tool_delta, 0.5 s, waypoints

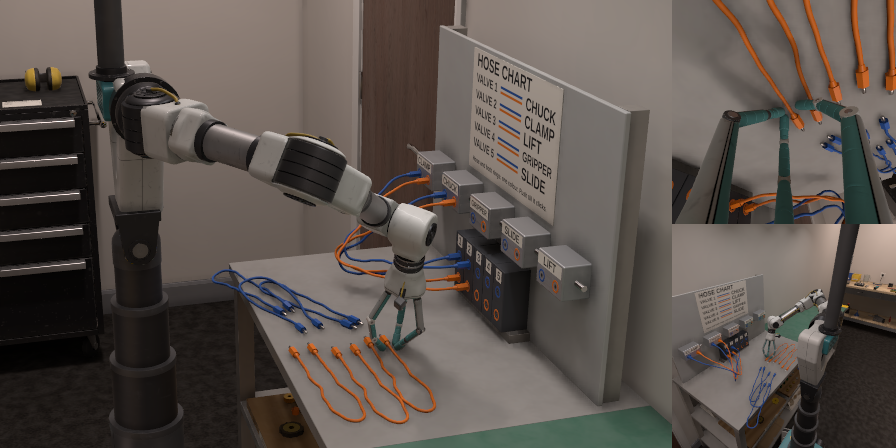R 127 1012 2047, -9 96 26, -75 -23 62, 13, tips 0 -5 199, 23 13 200, -6 4 200. Base. Camera 1025, 0 34 94, 100 -1 0

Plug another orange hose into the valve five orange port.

R501500504500500500487t500505498i475486492m506496497 B500500500
